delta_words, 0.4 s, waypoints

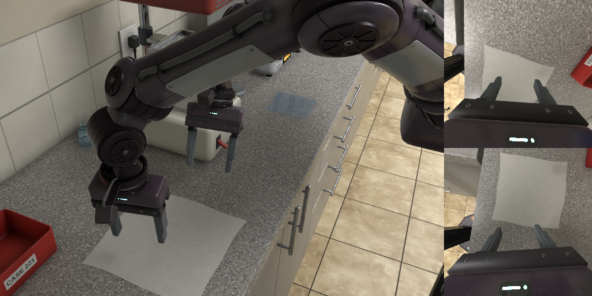R -17 535 720, -11 93 -35, -98 -4 21, 70. L -131 534 522, 4 99 12, -98 2 20, 70. Camera 647, 1 57 82, 100 -2 0

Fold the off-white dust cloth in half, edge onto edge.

R left 40 down 32 near 17 tipnear 4 cw 13 tipright 1 L left 8 down 32 away 2 tipaway 1 cw 13 tipleft 1
